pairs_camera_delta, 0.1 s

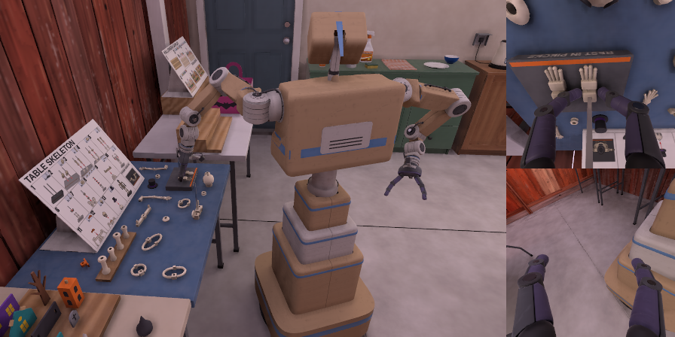R 635 110 1389, -36 84 -39, -80 -6 60, 126, tips 0 -74 146, 0 74 147. L -329 38 1542, -24 82 52, -4 53 -85, 23, tips 0 19 146, 0 -21 146. Base. Camera 881, -1 -85 -53

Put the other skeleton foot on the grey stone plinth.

R: position x=+0 y=+0 z=+0 index index_x=+0 index_y=+0 index_z=+0 | L: position x=+0 y=+0 z=+0 grip=+5 thumb thumb_x=+0 thumb_y=+2 thumb_z=+0 index index_x=+0 index_y=-2 index_z=+0
